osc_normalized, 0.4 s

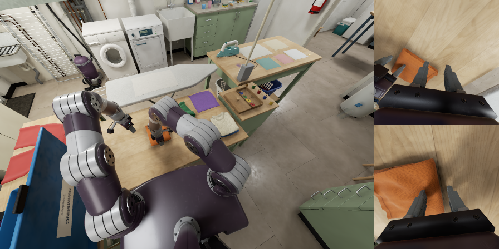R 449 45 832, 8 1 -100, -99 -12 -8, 52. L 530 207 941, 6 -8 -100, 80 60 0, 40. Base. Camera 11 -19 1643, 53 -16 -83, -29 -96 0

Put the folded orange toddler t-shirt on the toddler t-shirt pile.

[-0.003, 0.001, -0.088, 0.000, 0.000, 0.000, -0.10, 0.000, 0.000, 0.000, 0.000, 0.000, 0.000, 0.15, 0.000, 0.000, 0.000]
